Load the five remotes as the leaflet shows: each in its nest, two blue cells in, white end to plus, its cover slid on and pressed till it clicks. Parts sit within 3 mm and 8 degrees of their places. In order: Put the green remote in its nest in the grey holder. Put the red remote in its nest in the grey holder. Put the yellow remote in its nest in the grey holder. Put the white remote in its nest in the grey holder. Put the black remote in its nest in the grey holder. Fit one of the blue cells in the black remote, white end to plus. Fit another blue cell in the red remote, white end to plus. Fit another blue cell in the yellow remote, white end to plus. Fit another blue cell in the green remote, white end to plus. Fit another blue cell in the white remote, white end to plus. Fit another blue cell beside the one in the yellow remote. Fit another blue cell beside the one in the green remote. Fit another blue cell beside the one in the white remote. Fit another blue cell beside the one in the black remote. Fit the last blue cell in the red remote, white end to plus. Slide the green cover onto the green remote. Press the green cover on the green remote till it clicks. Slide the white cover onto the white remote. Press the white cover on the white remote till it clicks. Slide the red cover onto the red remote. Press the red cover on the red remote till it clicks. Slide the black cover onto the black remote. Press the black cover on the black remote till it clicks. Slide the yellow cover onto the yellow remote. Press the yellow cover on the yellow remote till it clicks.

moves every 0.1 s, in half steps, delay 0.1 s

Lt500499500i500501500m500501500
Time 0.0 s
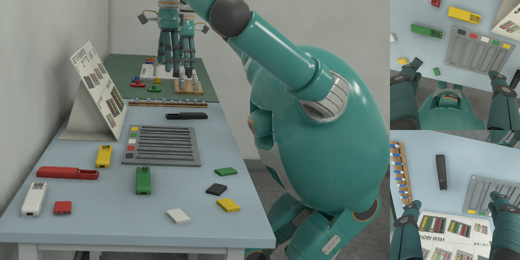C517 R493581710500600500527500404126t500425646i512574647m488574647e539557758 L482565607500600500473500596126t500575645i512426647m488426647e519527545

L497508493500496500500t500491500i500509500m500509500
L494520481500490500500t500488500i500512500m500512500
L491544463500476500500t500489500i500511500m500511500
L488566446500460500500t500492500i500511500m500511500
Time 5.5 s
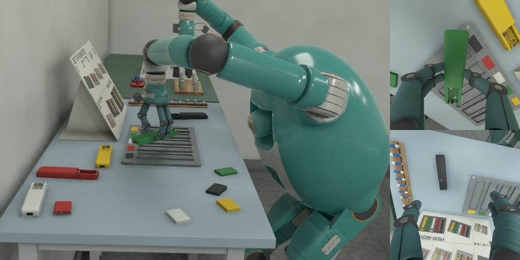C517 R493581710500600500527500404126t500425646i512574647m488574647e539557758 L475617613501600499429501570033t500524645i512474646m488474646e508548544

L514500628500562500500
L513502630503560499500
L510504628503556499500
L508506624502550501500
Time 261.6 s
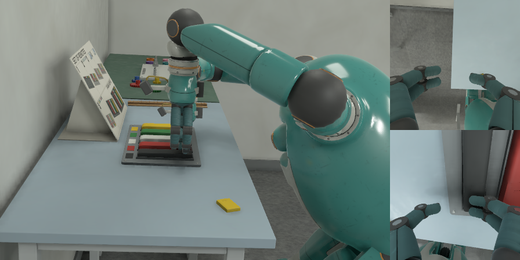C517 R498629602501599483495517598047t500467630i512531631m488532631e518580683 L495588497500600500495500600048t500533630i512469631m488468631e550550450

R497512501
R500514500
R500516500
R499516497498500499500
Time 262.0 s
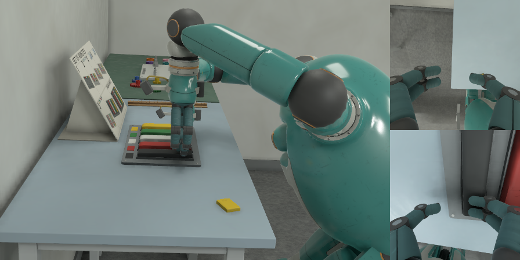C517 R497631602500599484495516599046t500467630i512530629m488530629e518581683 L495588497500600500495500600048t500533630i512469631m488468631e550549450

hold
Ri500502503m500502503
hold
R501510498i500503503
R499494497i500503504m500502504
R502472494498502499500
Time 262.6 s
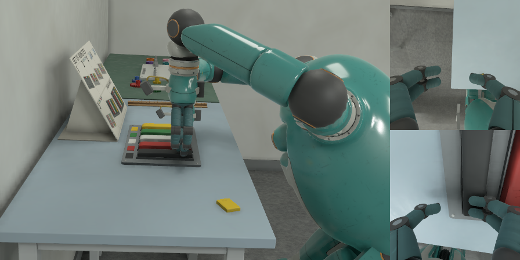C517 R497630602501599484495516599048t500467630i512532631m488532631e518581682 L495588497500600500495500600048t500533630i512469631m488468631e550550450

R511444476500514500500
R523428453503528499500i500499499m500499499
R535448424506540499500i500498498m500499498
R543476401506546499500
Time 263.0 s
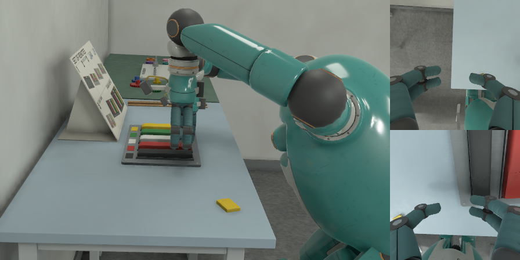C517 R501618592498599486514514598048t500467630i512532632m488532632e512574673 L495588497500600500495500600048t500533630i512469631m488468631e550550450

R545492391507550497500
R548496387507556497500
R548498387508558496500e481472371
R548500387508558496500
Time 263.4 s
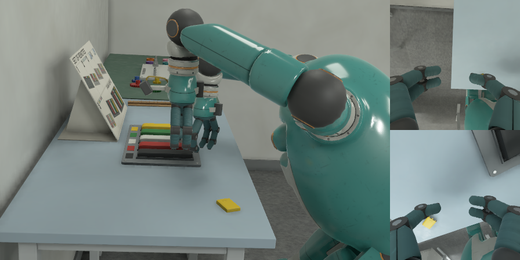C517 R511617568496600493552508585047t500467630i512531631m488532631e506569646 L495588497500600500495500600048t500533630i512469631m488468631e549550450

R549500388506558495500
R551502390503554495500
R546510396503548495500
R542522406503544495500
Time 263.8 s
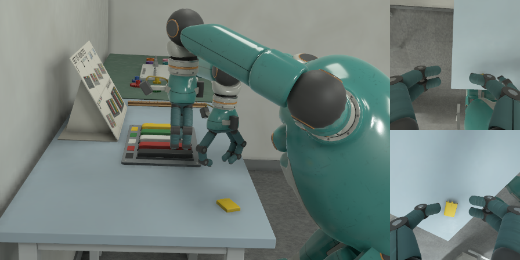C517 R522618544498600499581502558047t500467630i512531631m488532631e509566618 L495588497500600500495500600048t500533630i512469631m488468631e549550450

R529542435502534497500
R515556467499524497500
R505552489498512499500
R501534496
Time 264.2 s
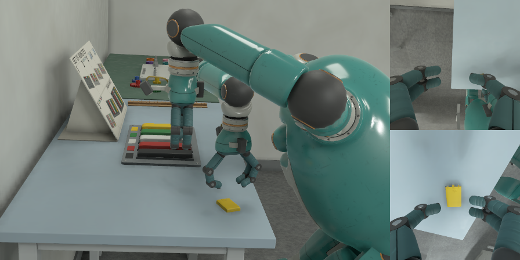C517 R526628535500600500591500542047t500467630i512531631m488532631e512571608 L495588497500600500495500600048t500533630i512469631m488468631e549550450

R501518498
hold
hold
hold
hold
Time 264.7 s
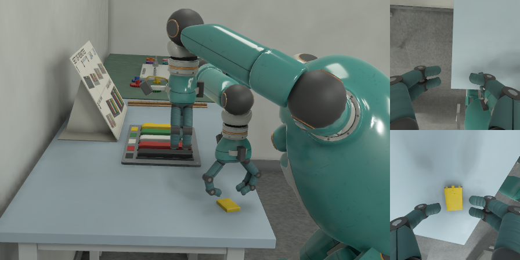C517 R526630534500600500591500542047t500467630i512531631m488532631e512572608 L495588497500600500495500600048t500533630i512469631m488468631e550550450

R498516499
R497530498
R499532497
R502524497
